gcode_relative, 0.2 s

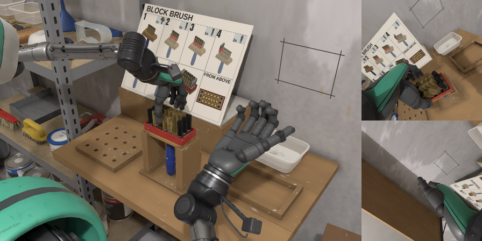R 489 -247 374, 24 -2 97, 97 -7 -24, 0, tips 64 96 79, 23 80 105, 5 84 111, -13 79 106, -32 68 91. L 575 34 220, 2 3 -100, -100 -2 -2, 69, tips 16 -4 125, 22 -88 126, 4 -88 126, -12 -88 122, -28 -92 108. Base. Camera -33 -493 692, 66 54 -53, 63 -78 -1

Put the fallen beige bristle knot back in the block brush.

T2 G91 G1 X4.1 Y14.2 Z31.9 A-1.9 B-0.4 C-1.0 S84.6
T2 M100 (thumb) -0.5 2.2 0.0
T2 M100 (index) 0.0 -2.2 0.0
T2 M100 (middle) 0.0 -2.8 0.0
T2 M100 (ring) 0.0 -2.4 -0.1
T2 M100 (little) 0.8 1.6 1.3
